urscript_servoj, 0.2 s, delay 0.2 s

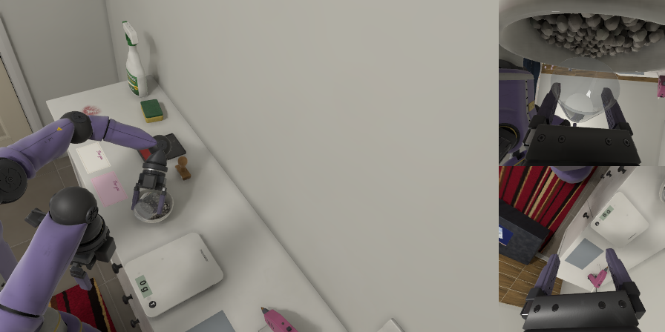R joints 114 3 -71 80 -75 112 -97, 324 51 307, 0 0 -100, 0 100 0, 68. L joints 35 82 -53 68 147 -86 -117, 287 337 87, 7 -83 -56, 100 9 0, 60. Torso joints 330. Camera 595 -231 971, -6 67 -74, 97 20 11
servoj([1.9863, 0.0517, -1.2361, 1.3983, -1.3011, 1.9543, -1.6889]) # right
rq_move(0) # right
servoj([0.6193, 1.4374, -0.9296, 1.1892, 2.5652, -1.5005, -2.0424]) # left
rq_move(29) # left
set_torso([0.330])

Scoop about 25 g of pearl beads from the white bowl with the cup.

servoj([0.6265, 1.4189, -0.9318, 1.1370, 2.4733, -1.4887, -2.0584]) # left
rq_move(66) # left
